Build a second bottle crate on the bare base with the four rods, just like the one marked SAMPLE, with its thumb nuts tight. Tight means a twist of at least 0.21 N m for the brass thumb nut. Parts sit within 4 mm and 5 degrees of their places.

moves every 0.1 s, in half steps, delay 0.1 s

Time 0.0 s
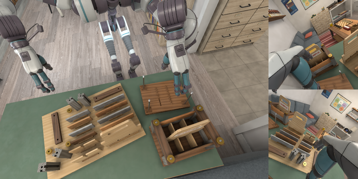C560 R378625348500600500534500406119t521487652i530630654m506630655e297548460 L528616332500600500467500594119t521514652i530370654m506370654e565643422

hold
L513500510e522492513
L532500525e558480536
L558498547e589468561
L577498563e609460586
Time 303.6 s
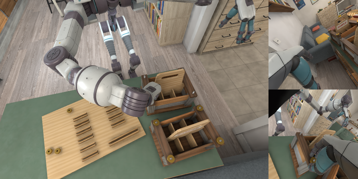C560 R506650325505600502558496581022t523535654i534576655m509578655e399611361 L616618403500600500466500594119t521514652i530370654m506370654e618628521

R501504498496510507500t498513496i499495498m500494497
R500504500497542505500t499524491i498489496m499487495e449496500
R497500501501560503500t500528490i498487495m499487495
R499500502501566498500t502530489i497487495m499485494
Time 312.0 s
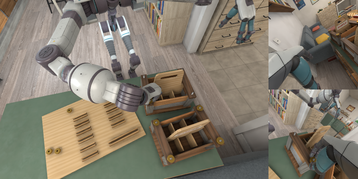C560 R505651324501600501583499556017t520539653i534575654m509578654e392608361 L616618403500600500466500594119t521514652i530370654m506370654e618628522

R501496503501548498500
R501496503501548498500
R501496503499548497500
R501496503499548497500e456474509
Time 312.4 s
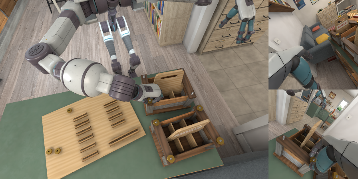C560 R505651325501600501597499523017t520539653i534575654m509578654e380606362 L616618403500600500466500594119t521514652i530370654m506370654e618628522

R501496503501548498500
R501496503500546500500
R501496503498544499500
R501496503498544499500
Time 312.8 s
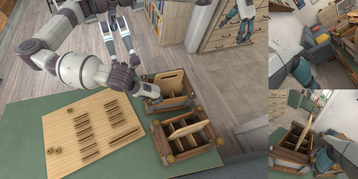C560 R505651325501600500599499488017t520539653i534575654m509578654e373600364 L616618403500600500466500594119t521514652i530370654m506370654e618628522

R502496501500542500500e490466506
R502496501500540500500
R502496501498540499500
R502496501498542499500e502468504
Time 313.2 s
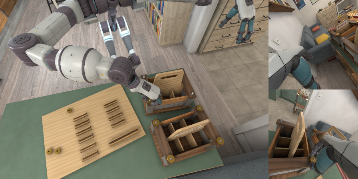C560 R505651325501600500591499458017t520539653i534575654m509578654e371594365 L616618403500600500466500594119t521514652i530370654m506370654e618628521

R502496501500544500500
R501496498499544502500
R501496498497546501500t508532488m499482492
R501496498498548499500
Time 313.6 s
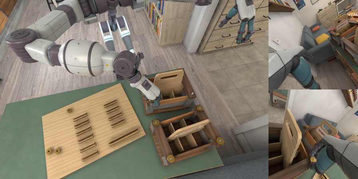C560 R505651325501600499572499431017t519539653i534575654m509578654e372589365 L616618403500600500466500594119t521514652i530370654m506370654e618628522

R501496498498548499500e527482497
R500496500499548502500
R500496500499550502500e541480496
R502496501499550502500
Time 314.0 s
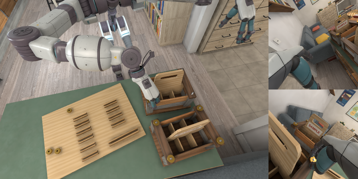C560 R506651325501600499542499409017t520539653i534575654m508577654e378586365 L616618403500600500466500594119t521514652i530370654m506370654e618628522

R500496500499548502500
R500496500499548502500e548484498
R499496502499550502500
R501498503501550503500
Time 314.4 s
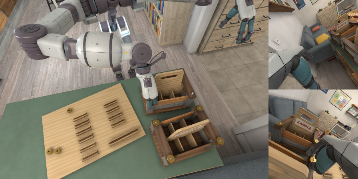C560 R506651325501600499507498400017t520539653i534575654m508577654e387583364 L616618403500600500466500594119t521514652i530370654m506370654e618628522

R501498503501548503500e558490499
R501498503501544503500t509532488
R499498502501528503500
R500498500502510501500
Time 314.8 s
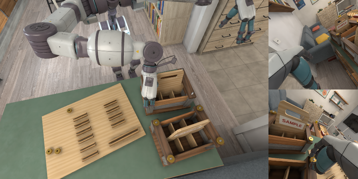C560 R506651325500600499474499404016t520539653i534575654m508578654e398582363 L616618403500600500466500594119t521514652i530370654m506370654e618628521

hold
hold
hold
hold
R502500501500502500500
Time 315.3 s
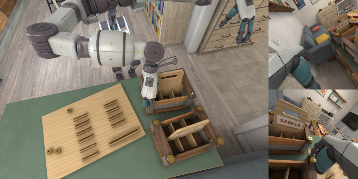C560 R506651325500600500472500404017t520539653i534575654m508577654e399582363 L616618403500600500466500594119t521514652i530370654m506370654e617628522

Rt506525491i497489496m500487494
R500498500500496500500t502509498i499496499m500495498
R500496500500492500500t500499500i500501500m500501500
hold
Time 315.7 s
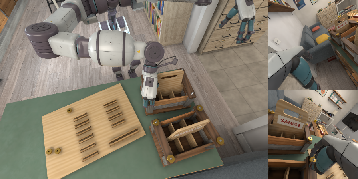C560 R506650325500600499474499403018t520538653i534576654m508578654e399582363 L616618403500600500466500594119t521514652i530370654m506370654e617628522

Ri500501500
R502498501t500500499m500501500
Rt500498500i500502500m500502500
Rt501493500i499507500m500507500
Rt501490500i500512499m501511499
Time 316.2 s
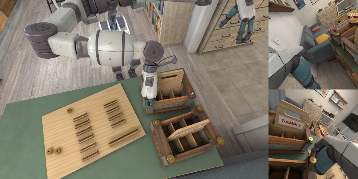C560 R506650325500600499475499403023t520537653i535578654m508581655e399582363 L616618403500600500466500594119t521514652i530370654m506370654e618628522

Rt501492500i499509500
Rt501496500m501503500
R498500499500496500500i499500501m500498501
R497500501500476500500e474498501
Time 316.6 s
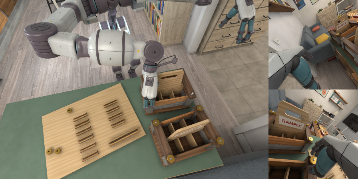C560 R506650325500600499475499403042t521527653i534589654m509591654e399582363 L616618403500600500466500594119t521514652i530370654m506370654e618628522

R496498502500456500500
R496498502500446500500e441502503
R497498501498444499500
R497500501498442499500
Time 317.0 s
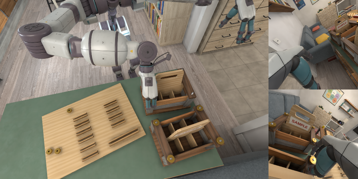C560 R506650325499600499502499400041t521527653i533588655m509588655e391582364 L616618403500600500466500594119t521514652i530370654m506370654e618628522

R497502501501446498500i500498500m500498500e444514505
R499500497502466497500t500504501i500496500m500496500
R501502498504488498500
R502502501t500504500
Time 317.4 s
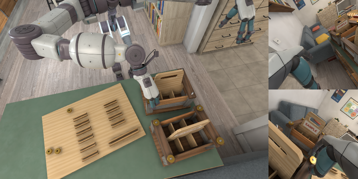C560 R505650325500600499537499407038t521528653i533586655m509586655e381584365 L616618403500600500466500594119t521514652i530370654m506370654e618628522

Rt500504499i500497499m500497499
Rt500502500i500499500m500499500
hold
Ri500499500m500499500
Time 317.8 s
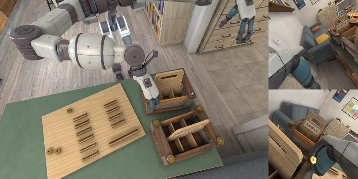C560 R505650325500600500538500407030t522533653i533583654m509583654e380584364 L616618403500600500466500594119t521514652i530370654m506370654e618628522

R500502500t500504500i500496500m500495500
Rt500506500i500495500
R500502500500502500500t500506500i500495500m500495500
Rt500505500i500501500m500501500
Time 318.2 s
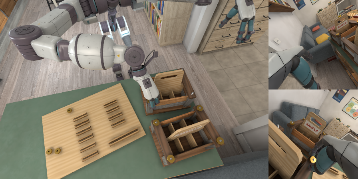C560 R505650325500600500538500407023t522536654i534580655m509580655e380584364 L616618403500600500466500594119t521514652i530370654m506370654e618628522

Rt500506498i500497499m500496498
Rt502519494i499490497m500490496
R500502500500502500500t503530488i498483494m499483493
R500500500500504500500t504532487i497483494m499482492
R500500500499512502500t504532487i497483494
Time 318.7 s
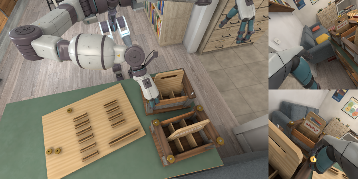C560 R505651325500600500537500407019t521539653i534578654m509579654e381584364 L616618403500600500466500594119t521514652i530370654m506370654e618628522

R501498498500520500500i497484495
R501498498500526500500
R501498498500528500500e526488499
R501498498499530502500
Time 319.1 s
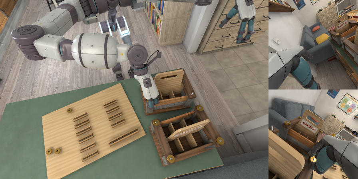C560 R506651325500600500524500403018t520540653i534577654m508579654e384584364 L616618403500600500466500594119t521514652i530370654m506370654e618628522

R500498500499530502500
R498498499499530502500
R498498499499528502500t507532488m499482493
R498498499500530500500e532490500
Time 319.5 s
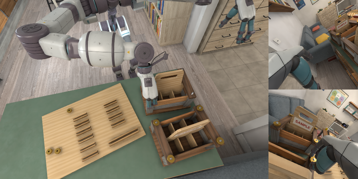C560 R506651325500600499503499400018t519540653i534576654m509579654e390583364 L616618403500600500466500594119t521514652i530370654m506370654e617627522

R498498499500530500500t508532487
R498500499499530502500
R498500499501528503500
R498500499502518501500
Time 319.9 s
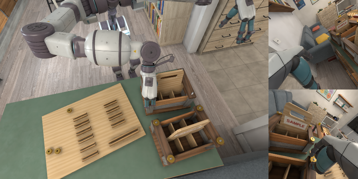C560 R506650325500600499482499402017t519540653i534576654m508579655e396582363 L616618403500600500466500594119t521514652i530370654m506370654e617627522

Rt510533487m500482492
hold
hold
hold
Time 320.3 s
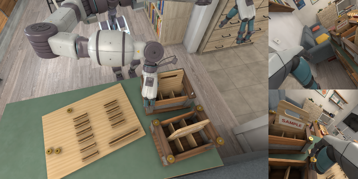C560 R506650325500600500475500403018t519539653i535576654m509579655e399582363 L616618403500600500466500594119t521514652i530370654m506370654e617627522

R497498501500498500500t508525491i497489496m499486494
R497496501500494500500t503509498i499496499m500495498
Rt500499500i500501500m501500500
Rm500501500
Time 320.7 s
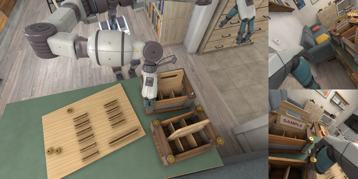C560 R506650325500600500478500403019t519538653i535576654m508580655e398582363 L616618403500600500466500594119t521514652i530370654m506370654e617627522

Ri500501500
Rt500500499m500501500
Rt500498500i499502500m500503500
Rt501493500i499506500m500507500
R500500500t502489500i499511499m500509499
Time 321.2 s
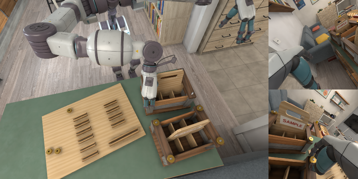C560 R506650325500600500477500403024t519536653i535579655m509582655e398582363 L616618403500600500466500594119t521514652i530370654m506370654e617627522

Rt502492500i499509499m500505499
Rt501497500i499504500
R500492500m500499500
R496466500t501500500e497478505
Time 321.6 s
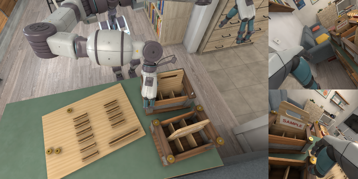C560 R506650325500600500477500403042t521527653i534589654m509589654e398582363 L616618403500600500466500594119t521514652i530370654m506370654e617627522

R481442493500498500500e479466509
R443434479500490500500e436470511
R408442463500484500500e397480514
R384474453500484500500e377502517
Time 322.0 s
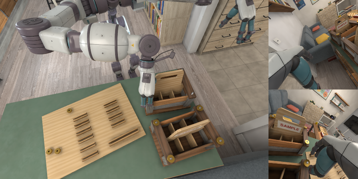C560 R500640323500600499480499402041t521527653i533588654m509588654e391576365 L616618403500600500466500594119t521514652i530370654m506370654e618628522

R379500449501484498500e372516521
R378520448503484499500e380530523
R380524451500486500500e386530529
R379530453500486500500e393534533
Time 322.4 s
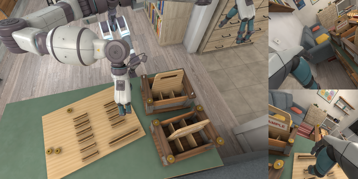C560 R475638312500600500493500400041t521527653i533588654m509588654e365579370 L616618403500600500466500594119t521514652i530370654m506370654e617628522

R379532453500486500500e397534538
R380534451500488500500e405534540
R381534450500488500500e413532542
R382538452500486500500e419534543
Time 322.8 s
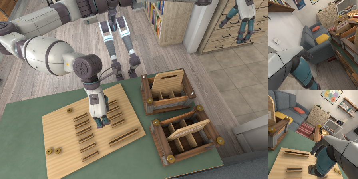C560 R448644302499600500503500400041t521527653i533588654m509588654e342586378 L616618403500600500466500594119t521514652i530370654m506370654e618628522

R384538453500486500500e426530545
R385538454499488497500e436528542
R387538455499488497500e442530540
R390538455500488500500e451528536
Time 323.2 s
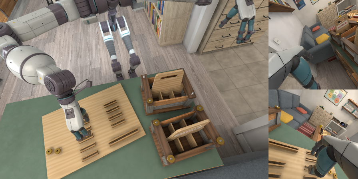C560 R423653292500600500513500401041t521527653i533588654m509588654e326592387 L616618403500600500466500594119t521514652i530370654m506370654e618628522

R396536456500490500500e460524533
R400538458498490499500e469520526
R403536460498490499500
R405538464500492500500
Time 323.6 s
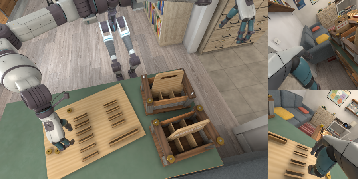C560 R400661282500600500522500402041t521527653i533588654m509588654e317598394 L616618403500600500466500594119t521514652i530370654m506370654e617627522

R407538465500492500500
R414538464498492499500
R420538467498492499500e492514507
R425538470499494502500e498510499
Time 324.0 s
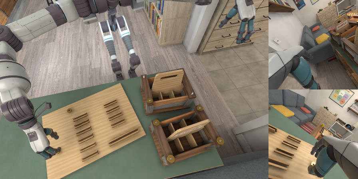C560 R380669274500600500529500404041t521527653i533588654m509588654e314602397 L616618403500600500466500594119t521514652i530370654m506370654e617627522

R431536472499496502500e501512498
R444532477498496499500e501512498
R459526483
R479516492499498502500
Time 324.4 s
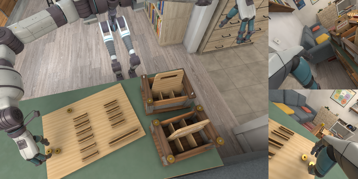C560 R365677268500600500533500406041t521527653i533588654m509588654e314605397 L616618403500600500466500594119t521514652i530370654m506370654e618628521

hold
hold
hold
R499504502
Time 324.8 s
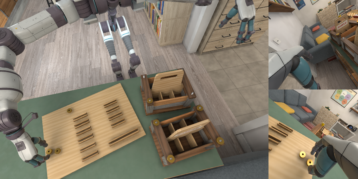C560 R362679267500600499534500406041t521527653i533588654m509588654e314606397 L616618403500600500466500594119t521514652i530370654m506370654e618628521

R499512502
R500522500501500498500
R500528500
R500530500
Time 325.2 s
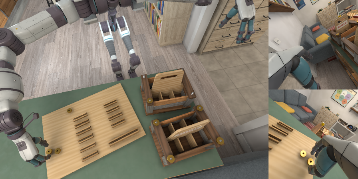C560 R362681267500600500534500406041t521527653i533588654m509588654e314607397 L616618403500600500466500594119t521514652i530370654m506370654e618628521

R500524500
R500512500
R500504500
Rt500501500m500499500
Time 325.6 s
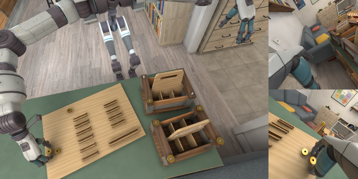C560 R362686267500600500534500406041t521527653i533588654m509588654e315608396 L616618403500600500466500594119t521514652i530370654m506370654e618628521

Rt500505500i500498500m500497500
Rt501511498i500495499m500495498
Rt502522495i499489498m500490497
Rt503531490i498484496m500485495
Rt502526491i499486496m500487496
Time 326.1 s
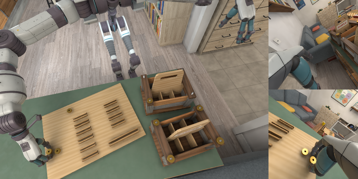C560 R362686267500600500534500406025t522538651i533583654m509583653e315608396 L616618403500600500466500594119t521514652i530370654m506370654e618628521

Rt502523492i499486496m499487495
Rt501521493i499487497m499487496
Rt501515496i499491498m499490497
Rt501515496i499493499m500491498
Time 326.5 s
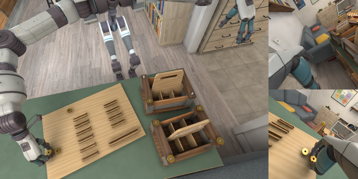C560 R362686267500600500534500406019t523541651i534580653m508581653e315608396 L616618403500600500466500594119t521514652i530370654m506370654e618628521

Rt502519494i498491498m500490497
Rt502522492i498490497m500488496
Rt503526490i498488496m499486494
hold
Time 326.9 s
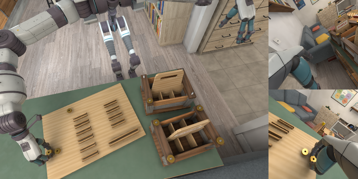C560 R362686267500600500534499406019t522540651i533580654m509581653e315608396 L616618403500600500466500594119t521514652i530370654m506370654e618628521

R498500499t503528490i498485496m499484494
R498498499
R500494500t502525491i499487496m500485495
R500484500t501519494i499490497m500488496
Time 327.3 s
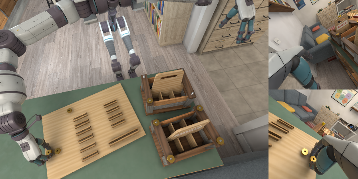C560 R362686267500600500534500406018t523541652i533579654m508580653e315608396 L616618403500600500466500594119t521514652i530370654m506370654e618628521

R500472500t501518494i499491497m500489496
R500460500
R500452500e497478505
R500456500e499480502 Le500498500
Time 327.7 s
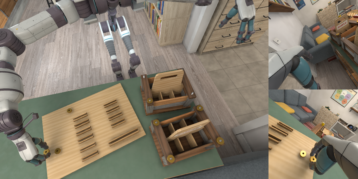C560 R362679267500600500534500406019t522540652i534579654m508580654e314607397 L616618403500600500466500594119t521514652i530370654m506370654e618628521

R503468499
R500488500502500501500
hold
hold
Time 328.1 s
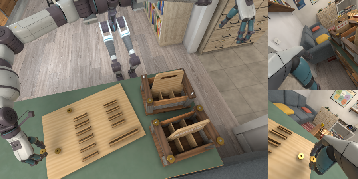C560 R362674267500600500534500406019t522540652i534579654m508580654e314604397 L616618403500600500466500594119t521514652i530370654m506370654e618628522

hold
R518482513500492500500
R540462528500482500500
R561444542500472500500t502521493m500488495
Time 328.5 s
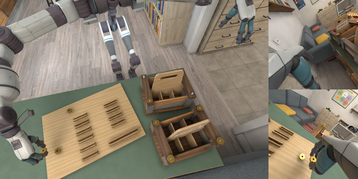C560 R365671269500600500538500407019t522540652i534579654m508580654e313604398 L616618403500600500466500594119t521514652i530370654m506370654e618628522

R576436556500464500500t502524492i498489497m500486495
R588438563500462500500t503527490i498487496m499485494e492484509
R595446567503462499500t503529489m499484493e498482503
R599454569503464499500e504486498
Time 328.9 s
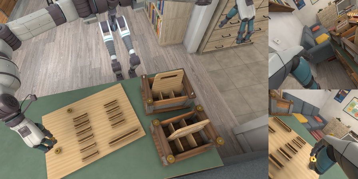C560 R382658281499600499560499420019t523540652i533579654m509580654e311602400 L616618403500600500466500594119t521514652i530370654m506370654e618628522

R600458572503466499500e505490496 Le500504500
R601460573503468499500e506488494
R601464573503468499500e510488490
R601462573504468498500
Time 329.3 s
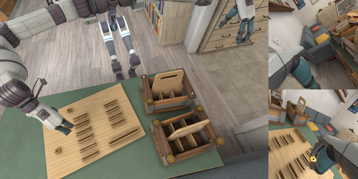C560 R403649297499600499578500438018t523541652i533579654m509580654e311599400 L616618403500600500466500594119t521514652i530370654m506370654e618628521

R603464574504468498500
R603466574503468499500e526486478
R604466572501468498500e529484473
R604466572501468498500e537482468
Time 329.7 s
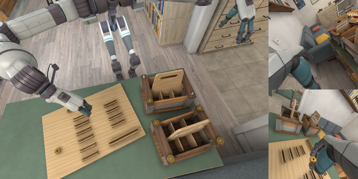C560 R425641312499600499591500458018t523541652i533579654m509580654e316596396 L616618403500600500466500594119t521514652i530370654m506370654e617628521

R603468574503470499500e541484466
R603468574503470499500e547482463
R603470574503470499500e549480464
R601472573501470498500e554480462
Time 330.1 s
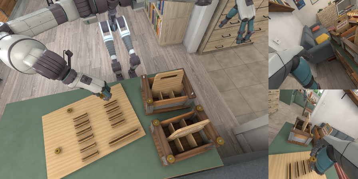C560 R448634328500600499598500480018t523541652i533579654m509580654e324592389 L616618403500600500466500594119t521514652i530370654m506370654e617628521

R600474572501470498500e560484461
R595474567501470498500e564482461
R594478566503472499500e566486462
R591484567503472499500t502525491i498489497m499485494e569484464
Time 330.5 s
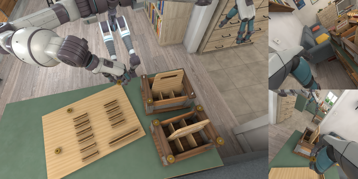C560 R469629343500600499600500502018t523541652i533579654m509580654e337588380 L616618403500600500466500594119t521514652i530370654m506370654e617628521

R588490563500474500500t501522492i498490497m500487495
R583494560500474500500t501521492i499491497
R578504557501474498500t501519494i499492498m500488496e570496471
R572518551501476498500
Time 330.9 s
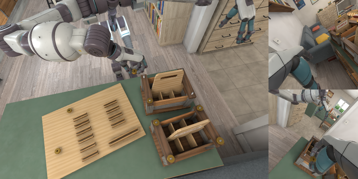C560 R488627357499600500597501523019t523540652i533579654m509580654e353585372 L616618403500600500466500594119t521514652i530370654m506370654e618628521

R563530543501480498500t501521493i498491498m499487495
R540548528501486498500t501519494i499492498m499488495
R516558512501492498500t501521492i499491497m499487494e515530490
R497558501t501521493e499522497
